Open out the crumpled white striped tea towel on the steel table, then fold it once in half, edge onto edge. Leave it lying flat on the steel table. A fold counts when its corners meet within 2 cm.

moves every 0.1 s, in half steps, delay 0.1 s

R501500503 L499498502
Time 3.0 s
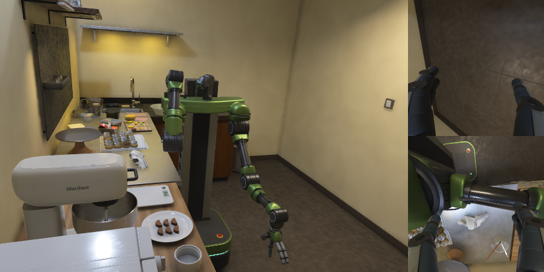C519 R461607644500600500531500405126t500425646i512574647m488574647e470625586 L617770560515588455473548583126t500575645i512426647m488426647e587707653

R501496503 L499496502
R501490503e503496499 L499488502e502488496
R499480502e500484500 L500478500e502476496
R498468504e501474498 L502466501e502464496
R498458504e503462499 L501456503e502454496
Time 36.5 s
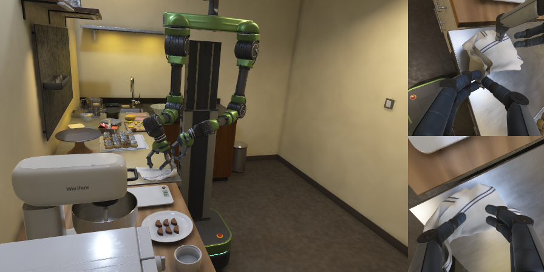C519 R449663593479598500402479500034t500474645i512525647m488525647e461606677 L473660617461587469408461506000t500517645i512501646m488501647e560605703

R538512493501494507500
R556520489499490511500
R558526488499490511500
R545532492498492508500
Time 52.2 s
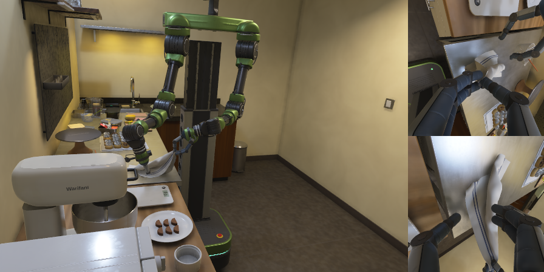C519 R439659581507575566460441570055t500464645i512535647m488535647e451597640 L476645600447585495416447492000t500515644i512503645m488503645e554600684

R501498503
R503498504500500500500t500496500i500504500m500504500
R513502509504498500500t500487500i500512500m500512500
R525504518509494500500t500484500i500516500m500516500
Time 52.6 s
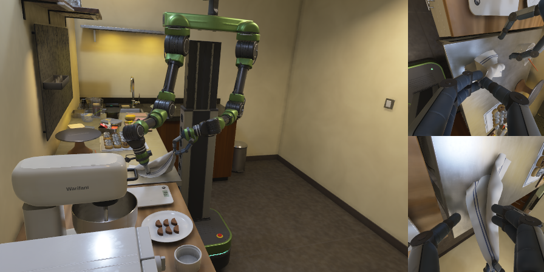C519 R439659581507575566460442570058t500462645i512537647m488537647e451597640 L475645600447585495416447492000t500515644i512503645m488503645e554600684

R539508530514490499500t500487500
R550512538518488496500
R556514544521486495500
R557514542521486495500 L501498503
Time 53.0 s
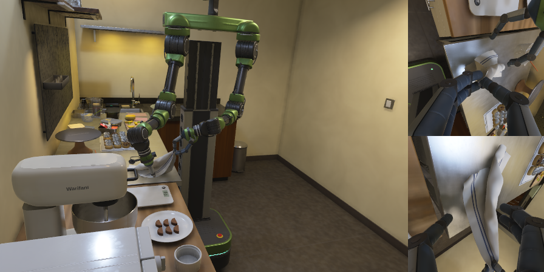C519 R446661586504569573455436563087t500448646i512551647m488551647e454597640 L475645600447585495416447492000t500515644i512503645m488503645e554600684

R554516543520486497500
R549518544517488498500
R541520547
R528520549
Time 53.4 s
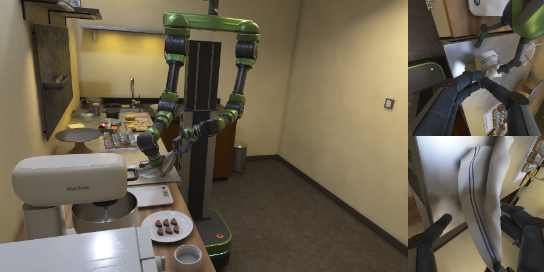C519 R455664593499560580449431551088t500447646i512552647m488552647e457598642 L475645600447585495416447492000t500515644i512503645m488503645e554600684

R514518550
R500514550
R485508544
R473504538
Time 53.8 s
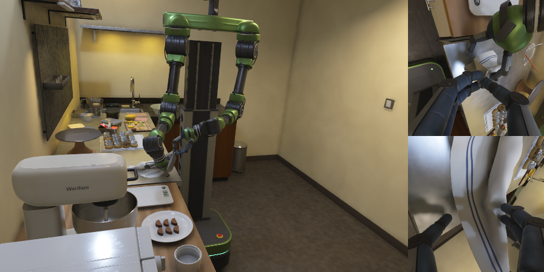C519 R457667601498559580449430550088t500447646i512552647m488552647e458601649 L475645600447585495416447492000t500515644i512503645m488503645e554600684

R464502524
R459500512
R460500503502500501500
R466498500t500498500
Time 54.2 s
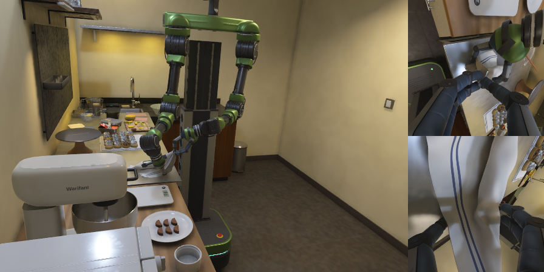C519 R451667605499559580449431550087t500448646i512552647m488552647e457602651 L475645600447585495416447492000t500515644i512503645m488503645e554600683

R478498499
hold
Rt500498500
hold
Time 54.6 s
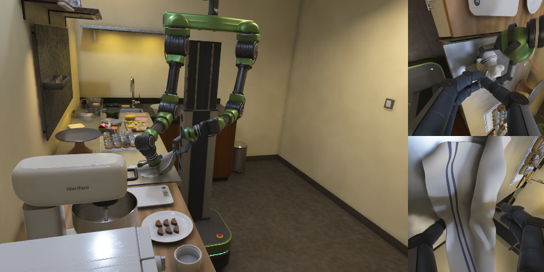C519 R447667604499559581449430550087t500448646i512552647m488552647e456602650 L475645600447585495416447492000t500515644i512503645m488503645e554600684

Rt500497500
R501500503t500503500i500496500m500496500
R496502498501498503500t500511500i500488500m500488500
R492502494502498505500i500488500m500488500
R490502490501496507500t500511500i500488500m500488500
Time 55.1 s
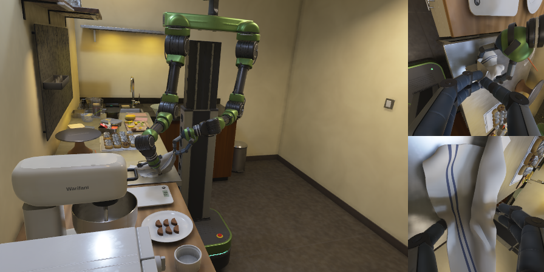C519 R446668604497558581449429549071t500455646i512543647m488543647e456601649 L475645600447585495416447492000t500515644i512503645m488503645e554600684

R490502490502496508500i500494500m500494500
R490504490502496508500t500508499i500494500m500494500
R490504490501496507500t500516497i500488498m500488498
R489504492500496509500t500521495i500483497m500483497
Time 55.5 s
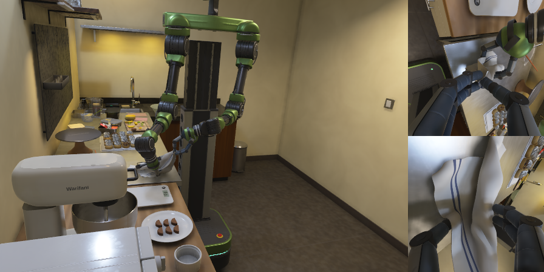C519 R444668601493557582451426547051t500466645i512534646m488534646e455600646 L475645600447585495416447492000t500515644i512503645m488503645e554600684

R487504491500496509500t500519495i500483497m500483497
R488502489499498511500t500510498
R490502490499498511500t500503501i500495500m500495500
R490504488499498511500t500498502i500499501m500499501
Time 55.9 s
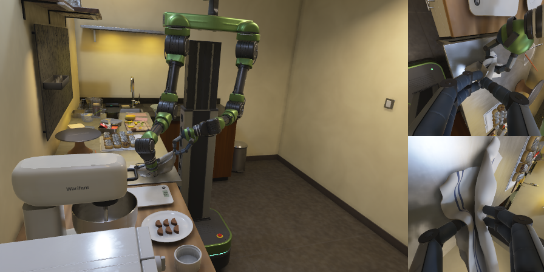C519 R442669599488557582455424546018t500483641i512518644m488518644e455599644 L475645600447585495416447492000t500515644i512503645m488503645e554600684

R490504490499496511500t500497503i500501502m500501502
R490502490499496511500t500497502
R490502490499496511500i500501501m500501501
Rt500499501
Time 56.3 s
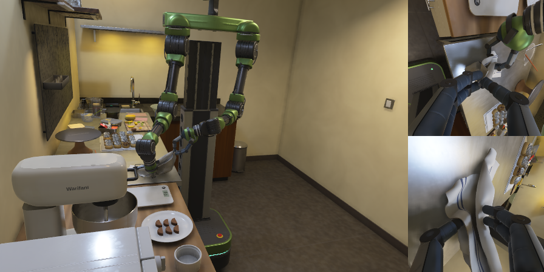C519 R439670597483556581459421546023t500480644i512520646m488520646e455598641 L475645600447585495416447492000t500515644i512503645m488503645e554600684

Rt500499501
Rt500499501
hold
R501498503
hold
Rt500499500i500501501m500501501
R497494501500502500500t500498500i500502501m500502501 L505496503
R492490498t500496501i500504501m500504501 L511494501
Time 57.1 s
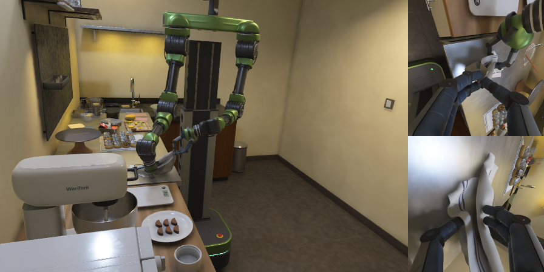C519 R439670597482556581460421546025t500478645i512520646m488520646e455598641 L475645600447585495416447492000t500515644i512503645m488503645e554600684

R488488496503502499500t500495500i500505500m500505500 L515492501
R488488496 L516490500
R491490495504502497500 L518488500
R491492495 L518488500
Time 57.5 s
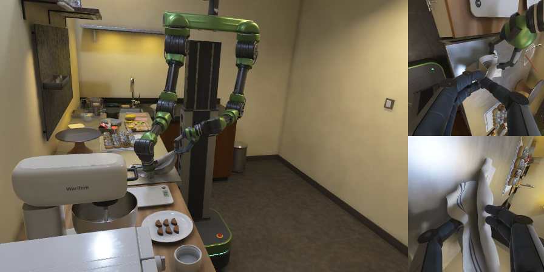C519 R437669595483555582460420545035t500473645i512525646m488525646e454597639 L478644600447585495416447492000t500515644i512503645m488503645e555601684

R492494494502502496500 L518488500
R492494494 L513490500
L509494500
hold
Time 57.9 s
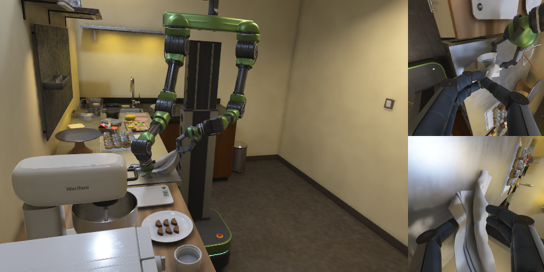C519 R436668594485554583459420544036t500473645i512526646m488526646e453595636 L480642599447585495416447492000t500515644i512503645m488503645e556601684

hold
hold
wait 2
R495498497502498496500t500504500i500495500m500495500
R490500493501498494500
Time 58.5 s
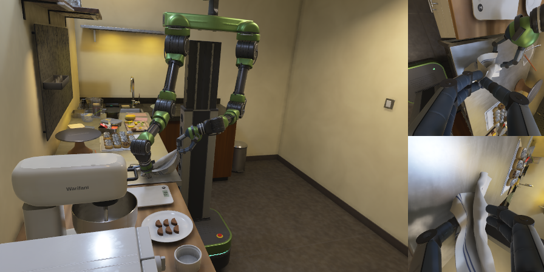C519 R435668594485554583459420544036t500473645i512526646m488526646e453595636 L480642599447585495416447492000t500515644i512503645m488503645e556601684

R486500488502498492500t500504500
R486500488500498491500t500504500i500495500m500495500
R490500490502498492500t500504500i500495500m500495500
R493502492501498494500t500504500
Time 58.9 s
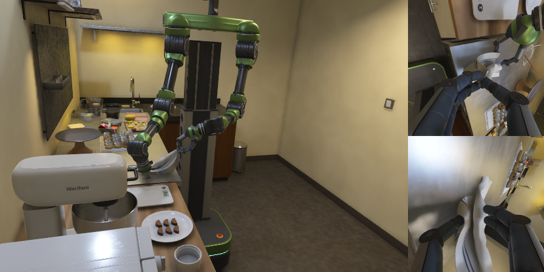C519 R433668592486554583455422543025t500478645i512520646m488520646e450592631 L480643599447585495416447492000t500515644i512503645m488503645e556601684

R498504495t500504500i500495500m500495500
R502504496t500504500i500495500m500495500
R504504500t500504500i500495500 L503498504
R505502498t500504500i500495500m500495500
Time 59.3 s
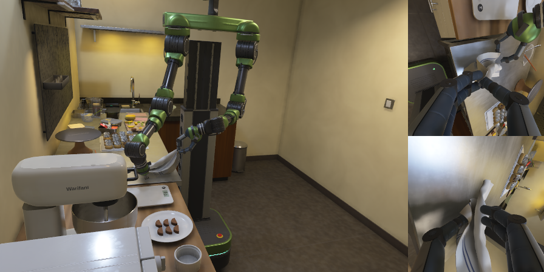C519 R432669590487553584453423542013t500483645i512513646m488514646e450590628 L480642599447585495416447492000t500515644i512503645m488503645e556601684

R505504498t500504500i500495500m500495500
R505504498t500504500i500495500m500495500
Rt500504500i500495500m500495500 L501498503
R504502502t500504500i500495500m500495500
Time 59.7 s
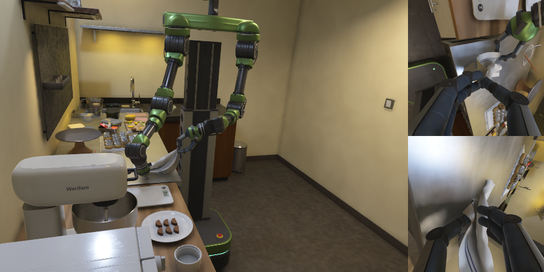C519 R433670589487553583453423542005t500487645i512509647m488509647e450589627 L480642599447585495416447492000t500515644i512503645m488503645e556601684

Rt500504500i500495500m500495500
Rt500504500i500495500m500495500
Rt500504500i500495500m500495500
Rt500505500
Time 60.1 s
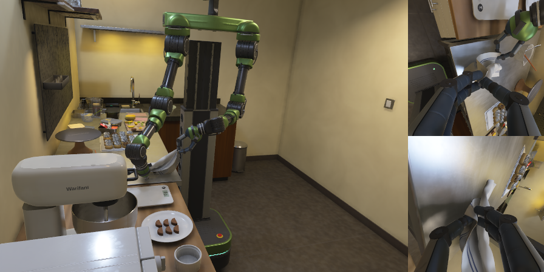C519 R433671589487553583453423542000t500491646i512504647m488504647e450589626 L480642599447585495416447492000t500515644i512503645m488503645e556601684

Rt500506499m500496499
Rt500505498i500495498m500495498
Rt500512494i500488495m500488495
Rt500519490i500483492m500483492
R503496504t500521489i500482491m500482491
Rt500521489
hold
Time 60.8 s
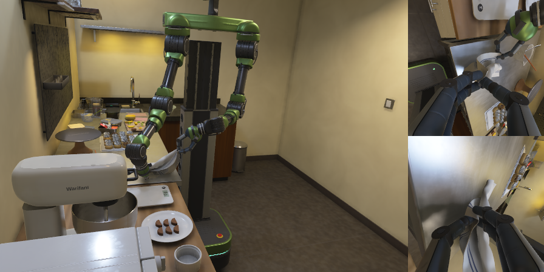C519 R433671589487554583453423542000t500493646i512502647m488502647e450589627 L480642599447585495416447492000t500515644i512503645m488503645e556601684

Rt500520489
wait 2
R490480506488504496500 L495490502501502494500
R478458511475508491500 L488482501502504488500
R463432519462514486500 L481470501504506480500
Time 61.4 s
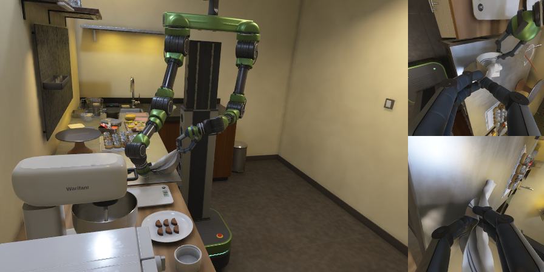C519 R432668590490558581452426547000t500493646i512502647m488502647e450593632 L480641599449586496414449493000t500515644i512503645m488503645e555600683

R453414525454516484500 L476464503504506475500
R447404526448520483500 L472460501504506471500
R446402528446520482500 L468460501504508468500
R443404531445518484500 L466460500504508468500
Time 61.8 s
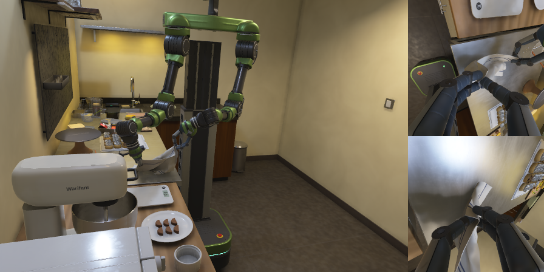C519 R424654593504580560452449571000t500493646i512502647m488502647e449601651 L475636599464593501407464495000t500515644i512503645m488502646e549597677

R441404534446516487500 L463460501503508470500
R438404539447512497500 L456458501500506470500
R435402545449508507500 L448456504497506471500
R431404549451506515500 L443456506497506471500
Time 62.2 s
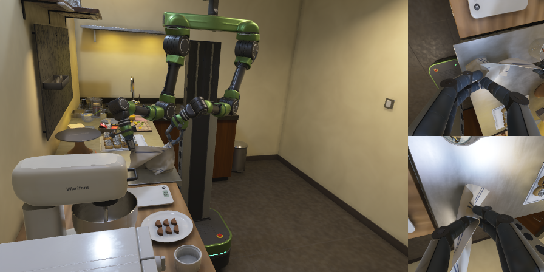C519 R412636599510596527458479588000t500493645i512502647m488502647e450604663 L467628599484599502401484500000t500515644i512503645m488502646e541592671

R430408551452504517500 L440456506497506471500
R436418547458504516500 L445460505497506476500
R449432541464502512500 L454466505497504480500
R468456526477502508500 L471478503498504487500
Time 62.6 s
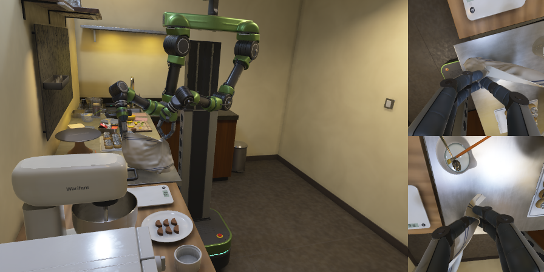C519 R402624605502600505461497592000t500493645i512502647m488502647e452605670 L459622599497600501400497503000t500515644i512503645m488502646e530584666

R485478515
hold
hold
hold
